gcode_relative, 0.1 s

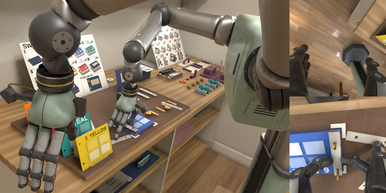R 452 -114 34, -1 -1 -100, 45 90 -1, 14, tips 0 -18 128, 23 84 143, 0 13 130, -23 85 143. L 496 404 267, 0 0 -100, 0 -100 0, 126, tips 0 76 145, 23 -74 147, 0 -74 147, -23 -74 147. Base. Camera 307 786 610, 9 -90 -43, -98 -16 14

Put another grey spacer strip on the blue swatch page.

T1 G91 G1 X-0.5 Y-0.1 Z0.2 A0.0 B0.0 C0.0 S16.4
T1 M100 (thumb) 0.0 -1.5 -0.1
T2 G91 G1 X-0.6 Y-0.2 Z0.4
